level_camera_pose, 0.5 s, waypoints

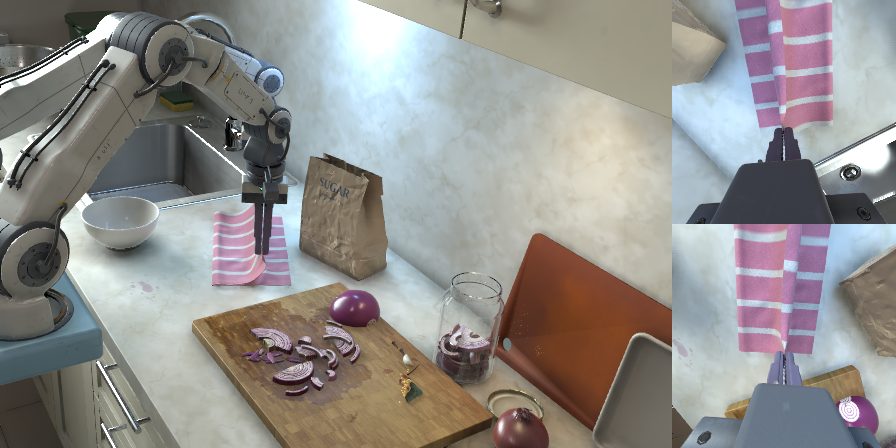R -81 708 1294, 0 100 0, 99 0 10, 2. L -107 708 1548, 0 100 0, -100 1 -9, 2. Camera 780, 4 45 89, 100 -8 0
R480677573500600500599500510002 L473677637500600500400501491002

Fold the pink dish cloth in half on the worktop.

R489686575500600500600500510001 L482686638501600501400501491002
